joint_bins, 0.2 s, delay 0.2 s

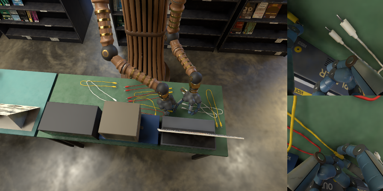R joints -2 45 -74 66 42 -68 -20, 646 236 823, 14 23 -96, 7 97 24, 0, tips 0 16 155, 20 0 179, 0 -24 111, -20 0 179. L joints 74 -4 -52 103 11 -67 -33, 659 390 834, 59 0 -81, -80 13 -58, 0, tips 0 -14 159, 107 0 179, 0 24 113, -20 0 179. Torso joints 500. Base. Camera 1098 121 2061, -41 -6 -91, -9 100 -3

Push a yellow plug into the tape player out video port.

129 128 128 129 128 128 128 0 128 128 128 128 128 128 128 128 128 128 128 128 128 128 128 127 128 129 128 0 128 128 128 128 128 128 128 128 128 128 128 128 128 128 128 128
